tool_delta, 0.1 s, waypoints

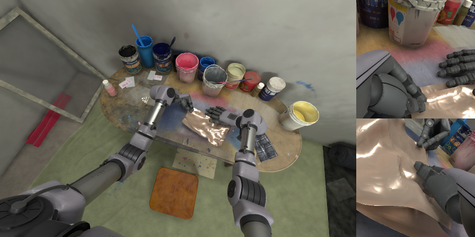R 241 773 325, -13 98 11, -76 -17 63, 31, tips 56 104 75, 30 144 96, 5 155 100, -20 145 97, -44 122 85. L 75 717 391, 53 69 -49, -51 -20 -83, 0, tips 14 -40 125, 21 -51 126, 5 -46 125, -12 -43 56, -28 -40 51. Base. Camera 1248, 0 91 42, 100 0 0

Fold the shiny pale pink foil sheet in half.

R501498503501500501498t500500500i500498501m500495506r500499501l500500500 L495500499499500499500t502486496i499509497m500502499r500500500l500500500 B500500500
